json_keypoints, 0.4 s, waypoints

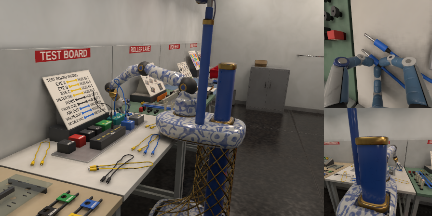R 585 -233 5, -29 -44 -85, 47 71 -53, 12, tips 0 -19 132, 12 4 133, -10 4 133. Base. Camera -353 1637 597, 32 -92 -25, -94 -34 5
{"arm": {"points": [620.1, -180.8, 106.7, 577.1, -244.7, 13.3, 592.3, -222.0, -3.7], "thumb": [0.0, -19.1, 131.6], "index": [11.9, 4.2, 133.0], "middle": [-9.7, 4.1, 133.1]}, "base": [0.0, 0.0, 0.000]}

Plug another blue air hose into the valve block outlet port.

{"arm": {"points": [619.9, -183.2, 102.1, 579.7, -242.7, 5.4, 589.3, -228.7, -5.2], "thumb": [0.0, -15.1, 130.6], "index": [7.1, 4.3, 128.9], "middle": [-3.5, 2.2, 129.2]}, "base": [-0.6, 0.3, 0.000]}
